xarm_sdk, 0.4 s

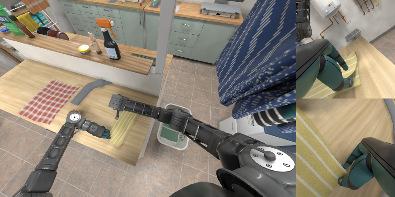R 567 -36 24, -9 -46 -88, 71 59 -38, 11, tips 15 28 124, 15 65 125, 7 43 74, -10 40 66. L 446 143 27, -29 -24 -93, 71 59 -37, 11, tips 15 -28 124, 16 -65 125, 6 -43 74, -10 -40 66. Base. Camera 217 -34 722, 42 -26 -87, -52 -86 0
right.set_servo_cartesian([567.3, -36.2, 23.9, -156.4, 16.0, 136.6])
right.set_gripper_position(101)
right.move_thumb(14.8, 28.0, 124.2)
right.move_index(15.3, 65.3, 125.1)
right.move_middle(6.7, 43.4, 73.6)
right.move_ring(-9.9, 40.5, 65.9)
left.set_servo_cartesian([445.6, 143.2, 27.3, -158.1, 0.2, 129.7])
left.set_gripper_position(97)
left.move_thumb(15.2, -28.3, 124.0)
left.move_index(15.6, -65.2, 125.3)
left.move_middle(6.3, -43.4, 74.0)
left.move_ring(-9.6, -39.8, 66.2)
base.move(0.0, 0.0, 0.0)

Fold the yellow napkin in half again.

right.set_servo_cartesian([589.3, -17.6, 23.8, -172.4, 17.1, 132.0])
right.set_gripper_position(167)
right.move_thumb(14.8, 23.1, 124.2)
right.move_index(15.3, 71.1, 125.1)
right.move_middle(6.6, 43.3, 73.7)
right.move_ring(-9.9, 40.0, 65.6)
left.set_servo_cartesian([467.4, 160.6, 27.7, -173.2, 0.2, 129.6])
left.set_gripper_position(172)
left.move_thumb(15.3, -22.4, 124.1)
left.move_index(15.6, -70.1, 125.3)
left.move_middle(6.3, -43.7, 73.8)
left.move_ring(-9.7, -40.3, 65.7)
